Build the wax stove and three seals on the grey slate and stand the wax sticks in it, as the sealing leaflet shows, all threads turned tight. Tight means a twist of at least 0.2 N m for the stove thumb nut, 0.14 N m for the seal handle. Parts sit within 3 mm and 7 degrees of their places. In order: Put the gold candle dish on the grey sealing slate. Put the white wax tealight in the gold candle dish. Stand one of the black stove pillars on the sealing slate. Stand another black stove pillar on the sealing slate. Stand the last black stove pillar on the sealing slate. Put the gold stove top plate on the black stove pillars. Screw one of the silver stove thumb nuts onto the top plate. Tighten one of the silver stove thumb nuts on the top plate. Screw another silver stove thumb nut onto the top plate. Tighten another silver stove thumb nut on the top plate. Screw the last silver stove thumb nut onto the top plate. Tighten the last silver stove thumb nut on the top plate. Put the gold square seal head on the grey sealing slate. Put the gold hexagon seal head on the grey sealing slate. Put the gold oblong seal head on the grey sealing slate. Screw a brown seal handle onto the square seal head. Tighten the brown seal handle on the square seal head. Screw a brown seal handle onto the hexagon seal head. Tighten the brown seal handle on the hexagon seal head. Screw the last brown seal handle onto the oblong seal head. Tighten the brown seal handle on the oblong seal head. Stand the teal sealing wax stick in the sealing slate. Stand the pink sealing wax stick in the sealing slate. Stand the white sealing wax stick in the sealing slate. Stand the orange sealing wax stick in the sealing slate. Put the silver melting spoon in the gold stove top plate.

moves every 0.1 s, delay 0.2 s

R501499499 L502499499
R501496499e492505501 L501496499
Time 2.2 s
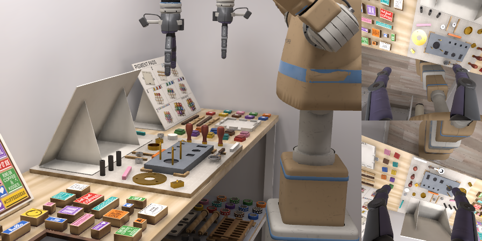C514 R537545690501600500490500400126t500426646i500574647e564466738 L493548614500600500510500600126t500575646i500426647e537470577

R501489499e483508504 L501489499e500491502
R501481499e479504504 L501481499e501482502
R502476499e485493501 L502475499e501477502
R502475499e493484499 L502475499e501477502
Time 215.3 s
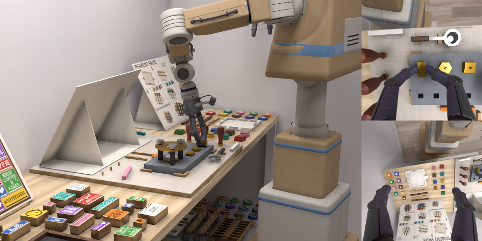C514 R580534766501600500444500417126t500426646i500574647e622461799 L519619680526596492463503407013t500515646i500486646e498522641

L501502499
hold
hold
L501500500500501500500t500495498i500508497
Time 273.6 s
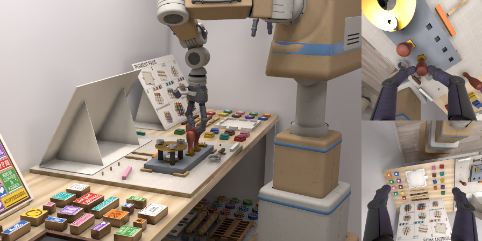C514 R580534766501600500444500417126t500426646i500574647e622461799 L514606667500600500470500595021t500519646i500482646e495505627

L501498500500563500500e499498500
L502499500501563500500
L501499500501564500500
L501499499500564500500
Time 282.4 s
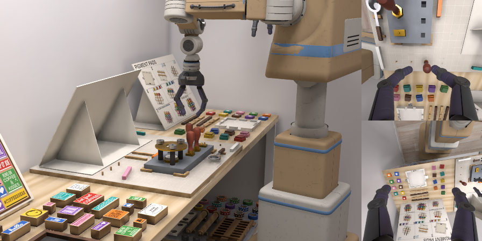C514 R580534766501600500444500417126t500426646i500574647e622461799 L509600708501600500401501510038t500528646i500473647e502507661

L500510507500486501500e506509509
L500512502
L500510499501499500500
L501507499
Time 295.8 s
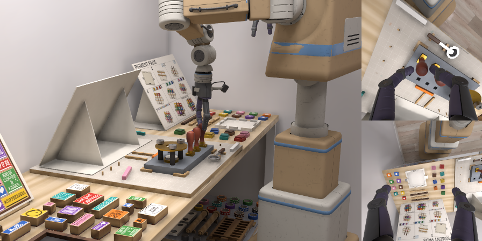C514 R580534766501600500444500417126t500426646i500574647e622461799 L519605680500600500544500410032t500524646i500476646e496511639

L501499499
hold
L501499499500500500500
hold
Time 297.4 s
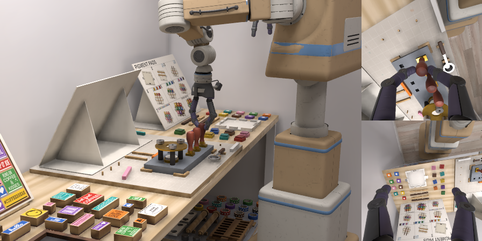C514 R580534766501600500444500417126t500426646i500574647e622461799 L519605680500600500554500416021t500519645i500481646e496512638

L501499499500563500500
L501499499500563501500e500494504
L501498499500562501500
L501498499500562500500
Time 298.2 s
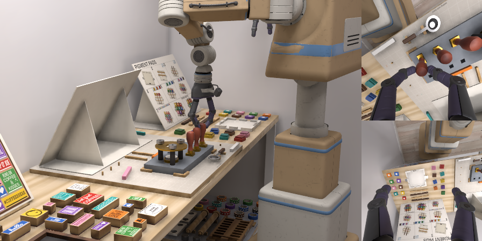C514 R580534766501600500444500417126t500426646i500574647e622461799 L519606679500600500411500454021t500519645i500481646e496507640

L501498499500564501500
L501499499500562501500
L501499500500562500500
Re498501500 L500499500500563500500e501492505
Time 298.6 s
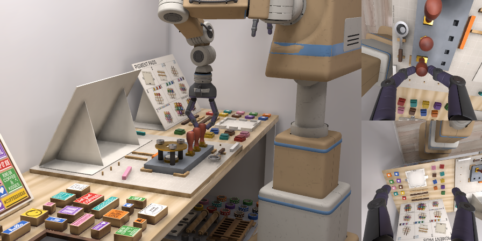C514 R580534766501600500444500417126t500426646i500574647e622461799 L519606679500600500414500550021t500519645i500481646e496505642

L500498500500562500500
L501498500500563500500e500499501
L501498500500563500500
L501499499501563500500
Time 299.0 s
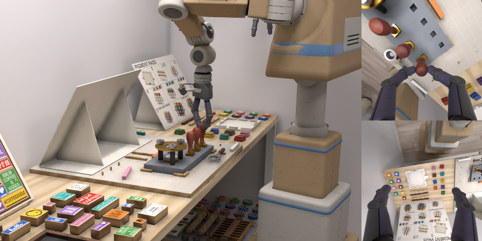C514 R580534766501600500444500417126t500426646i500574647e622462799 L519606680500600500473500596021t500519645i500481646e497503644

L501499500501564500500
L501499500500563500500e499503499
L501498500500564500500
L501498500500562500500
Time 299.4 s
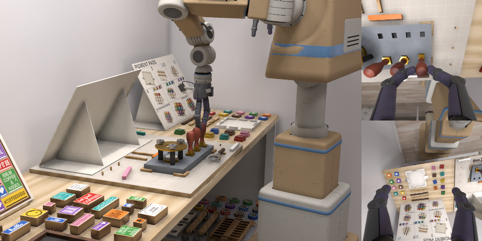C514 R580534766501600500444500417126t500426646i500574647e622461799 L519606680500600500559500581021t500519645i500481646e497503644

L502499499501563500500
L502499499501562500500
L501499499500558500500
L501498500500539500500
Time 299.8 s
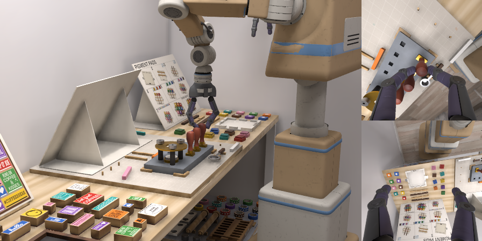C514 R580534766501600500444500417126t500426646i500574647e622461799 L519606680500600500600500495021t500519645i500481646e497502644

L501498500500515500500
hold
hold
Lt500493498i500510497
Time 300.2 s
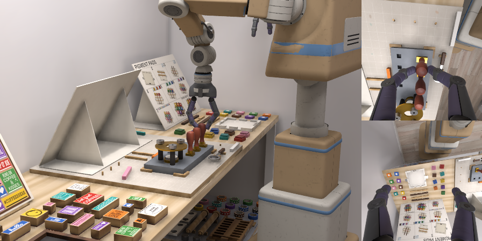C514 R580534766501600500444500417126t500426646i500574647e622461799 L519606680500600500596500472021t500519645i500481646e497501645

L501499499500499500500t500501500i500501500
L501499499500496500500t500502500i500498500
L501499499500490500500t500503500i500497500
Re499501500 L501498499500472500500e500500500
L501498500500452500500
L501498500500441500500t500501500i500499500
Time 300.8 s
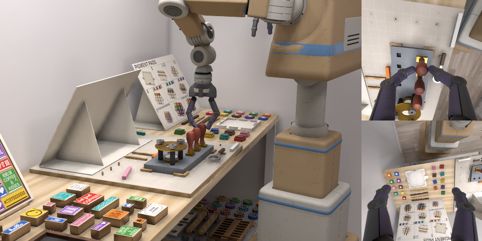C514 R580534766501600500444500417126t500426646i500574647e622461799 L519606680500600500599500483027t500522645i500479646e497501644

L501498499500438500500t500501500i500498500
L500498499500439500500t500501500
L501498499500439500500e499505497
L501498500500439500500t500501500
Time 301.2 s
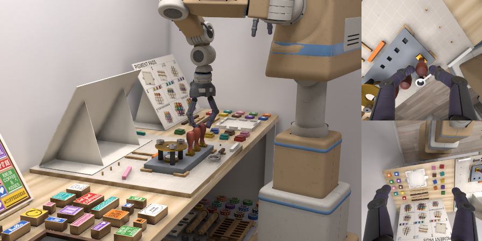C514 R580534766501600500444500417126t500426646i500574647e622461799 L519605680500600500579499561030t500524646i500477646e496504642

L501498500500437500500
L501499499500437500500
L501499499499438500500e500504500
L501499499499438500500
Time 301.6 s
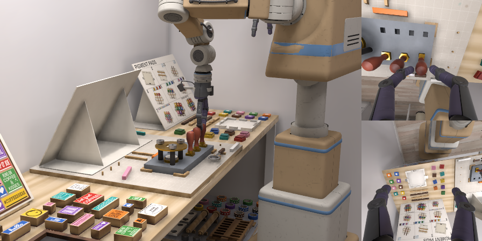C514 R580534766501600500444500417126t500426646i500574647e622461799 L519605680501600501504499600032t500524646i500476646e496506640

L501499500500438500500
L502499500500438501500
L502499499500438500500
L501498500500438500500e500504499
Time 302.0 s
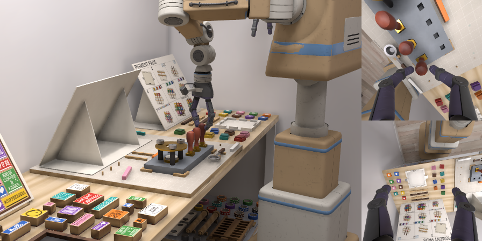C514 R580534766501600500444500417126t500426646i500574647e622461799 L519605679500600500425500566032t500525646i500476646e496509640

L501499500500438500500
L501499499500438500500
L501499499500438500500
L501498500500439500500e500504499
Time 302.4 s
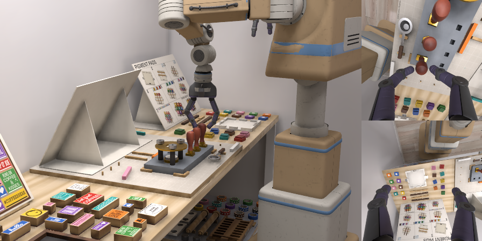C514 R580534766501600500444500417126t500426646i500574647e622461799 L519605680500600500404500473032t500525646i500476646e496511639

L501499500500438500500e500495504
L501499500500438500500
L501499500500437500500e500500501
L501499499500437500500
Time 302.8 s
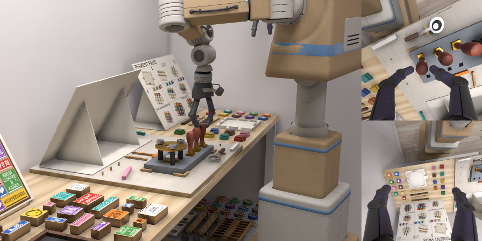C514 R580534766501600500444500417126t500426646i500574647e622461799 L519605680500600500459500409032t500525646i500476646e496511639

L501499499500439500500
L501500499500439500500e500506497
L501500499500443500500
L501499500501463500500
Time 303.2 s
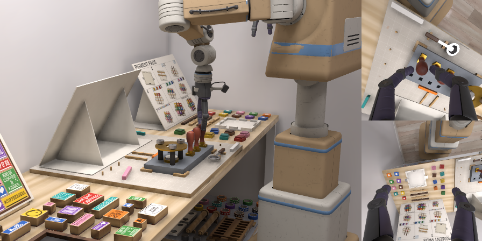C514 R580534766501600500444500417126t500426646i500574647e622461799 L519605679500600500545500411032t500525646i500476646e496513638

L501499500501485500500
hold
hold
Lt500496500i500504500
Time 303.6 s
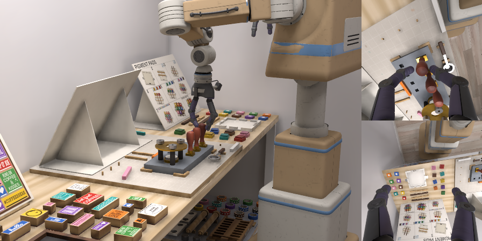C514 R580534766501600500444500417126t500426646i500574647e622461799 L519606680500600500572500430032t500525646i500476646e496514637

hold
hold
Lt500496500i500504500
Lt500501500i500504500
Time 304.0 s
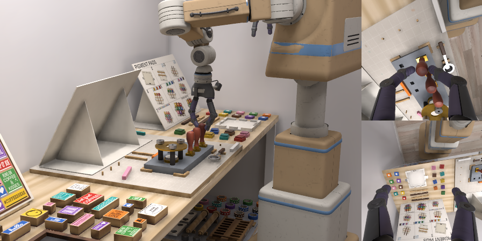C514 R580534766501600500444500417126t500426646i500574647e622461799 L519606680500600501571500430025t500521646i500480646e496514637

Lt500500501i500501500
Lt500495498i500508497
Lt500488496i500515494
L501499499500504500500t500485494i500519492
L501498499500525500500e500495503
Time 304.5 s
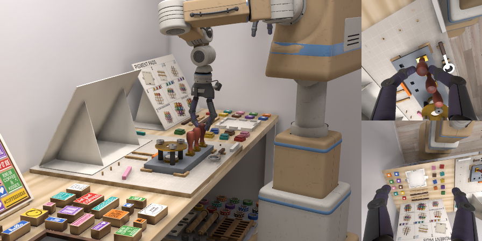C514 R580534766501600500444500417126t500426646i500574647e622461799 L519606680500600501571500430022t500520646i500481646e496514637

L501498499500547500500i500519493
L501498500500560500500
L502499500500562500500
L501499499500562501500e500493505
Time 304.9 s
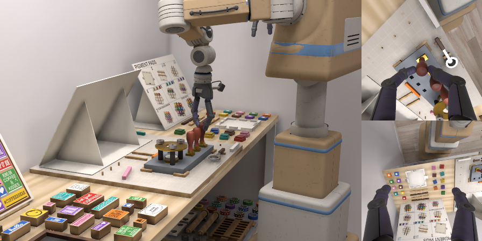C514 R580534766501600500444500417126t500426646i500574647e622461799 L519606680500600500524500403021t500519645i500482646e496513638

L501498499500564501500
L501498499500564500500
L501498500500563500500
L501499499500562500500e500492504
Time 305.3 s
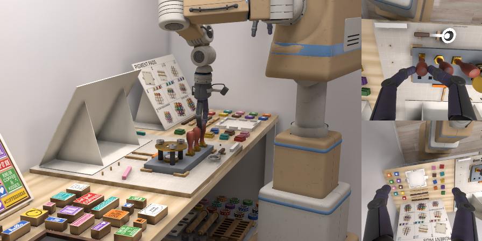C514 R580534766501600500444500417126t500426646i500574647e622461799 L519606680500600500449500414021t500519645i500482646e496510639

L501499500500563501500
L501498499500563501500
L501498499500563500500
L501499499500562500500
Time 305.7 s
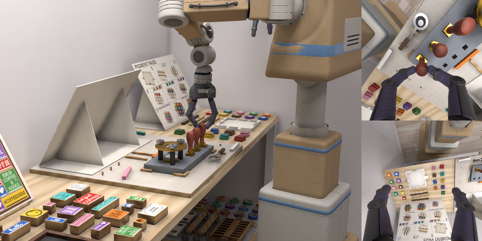C514 R580534766501600500444500417126t500426646i500574647e622461799 L519606680500600500400500497021t500519645i500482646e496508641

Re499500500 L501499500500563500500e501492506
L501499500500563501500
L501498500500562501500
L501498500500563500500
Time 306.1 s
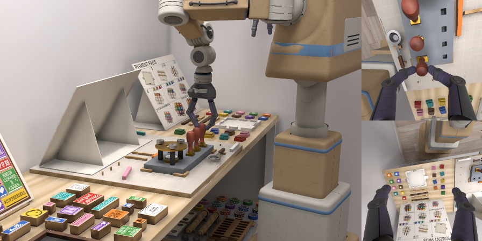C514 R580534766501600500444500417126t500426646i500574647e622461799 L519606679500600500427500568021t500519645i500482646e496505642

L501499499500563500500e501493505
L501499499500563500500
L501498499500562500500e499500499
L501498500500562500500
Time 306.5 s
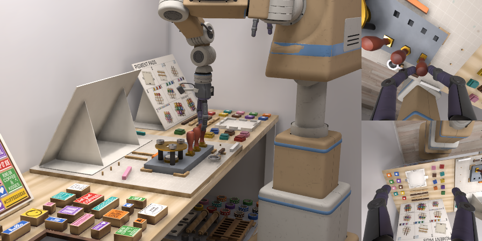C514 R580534766501600500444500417126t500426646i500574647e622461799 L519606679500600500518500598021t500519645i500482646e497503644

L501499500501562500500
L501499500501562500500
L501498500500563500500e499503498
L501499499500563500500
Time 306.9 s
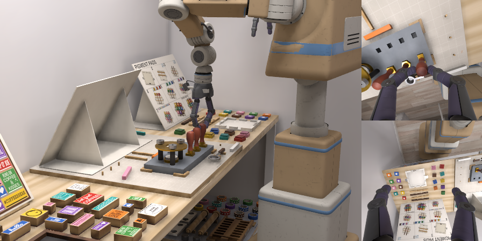C514 R580534766501600500444500417126t500426646i500574647e622461799 L519606679500600500581500558021t500519645i500482646e497502644

L501499499500558500500
L501498499500538500500
L501498500500516500500
hold
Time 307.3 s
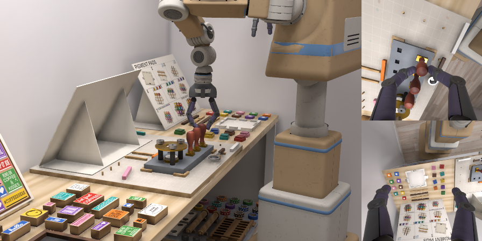C514 R580534766501600500444500417126t500426646i500574647e622461799 L519606679500600500597500475021t500519645i500482646e497503644

hold
L501499499500499500500t500490497i500515495
L501499499500498500500t500497499i500505499
L501498499500496500500t500501500i500499500
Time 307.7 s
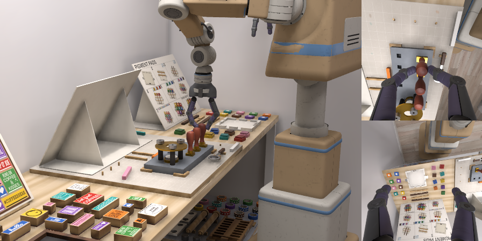C514 R580534766501600500444500417126t500426646i500574647e622461799 L519606680500600500596500473021t500519645i500482646e497503644

L501498499500491500500t500503500i500497500
L501498500500473500500i500497500
L501498500500455500500
L501498500500445500500i500498500e499504498
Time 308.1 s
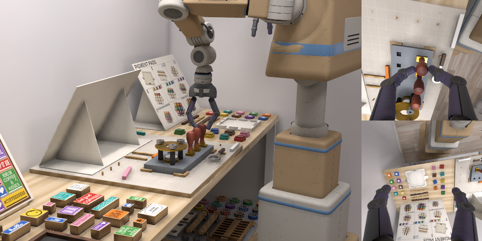C514 R580534766501600500444500417126t500426646i500574647e622461799 L519606680500600500600500500028t500523646i500479646e496503643

L501498499500443500500t500501500i500498500
L501498499500442500500
L501498499500442500500t500502500
L501498500500442500500i500499500e500504499
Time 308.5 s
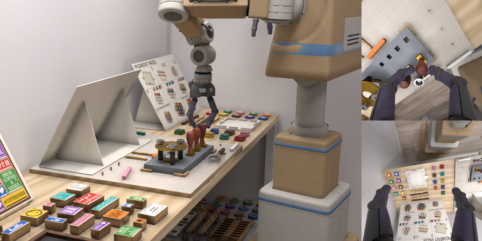C514 R580534766501600500444500417126t500426646i500574647e622461799 L519605679500600500569500573030t500524646i500477646e496505642

L501499500500443500500
L501499499500443500500
L501500499500442500500
L501500500500441500500
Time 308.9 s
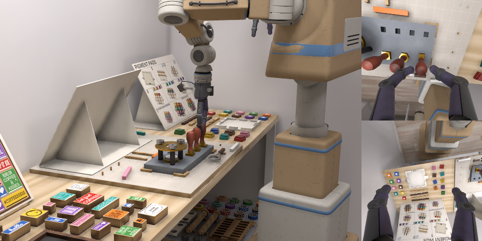C514 R580534766501600500444500417126t500426646i500574647e622461799 L519605680500600501494500600032t500525646i500476646e496507640

L502500500500446500500e501504502
L501499499499464500500
L501499499
L501499499500498500500
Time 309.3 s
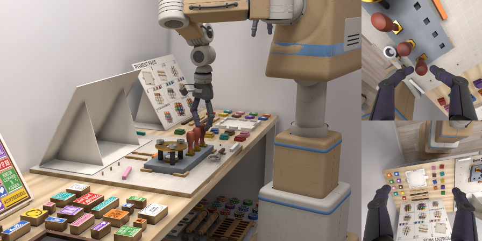C514 R580534766501600500444500417126t500426646i500574647e622461799 L519606680500600500438500579032t500525646i500476646e496509640

hold
Lt500496500i500504500
hold
Lt500496500i500504500
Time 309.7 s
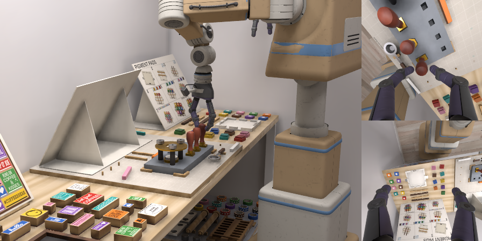C514 R580534766501600500444500417126t500426646i500574647e622461799 L519606679500600500437500577031t500524646i500476646e496509640

Lt500496500i500504500
Lt500496500i500504500
L501499500t500496499i500508498
Lt500485494i500523490
Lt500476488i500536480
L501499500500504501500t500473486i500539477
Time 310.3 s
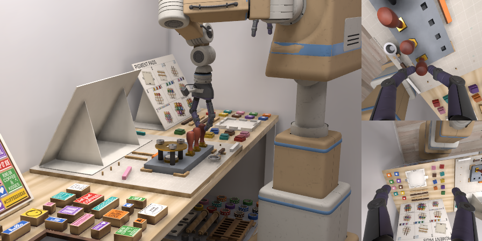C514 R580534766501600500444500417126t500426646i500574647e622461799 L519606680500600500437500577023t500520646i500480647e496509640

L501498499500523501500t500473486
L501498499500544500500i500539478
L501498500500556500500t500474487
L501499500500559500500
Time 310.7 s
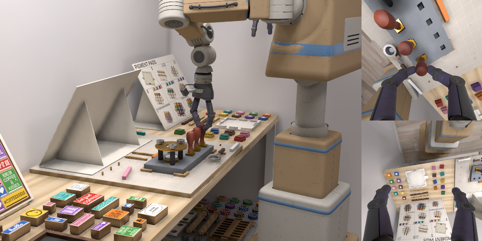C514 R580534766501600500444500417126t500426646i500574647e622461799 L519606679500600500455500589020t500518645i500482646e496509640

L501499500500559500500e500492504
L501499500500559500500
L501498500500559500500
L501498499500555500500
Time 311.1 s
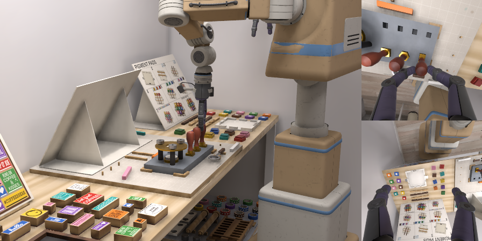C514 R580534766501600500444500417126t500426646i500574647e622461799 L519606680500600500535500594020t500518645i500482646e496506642

L501498499500536500500
L501498500501515500500
hold
hold
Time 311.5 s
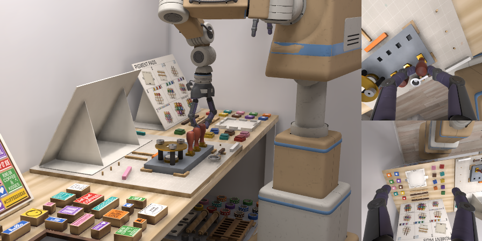C514 R580534766501600500444500417126t500426646i500574647e622461799 L519606680500600500583500555020t500518645i500481646e496505642

L501498500500502500500t500480491i500531485
L501498500500503500500t500493498i500511497
Lt500501500i500499500
L502496499t500503500i500497500
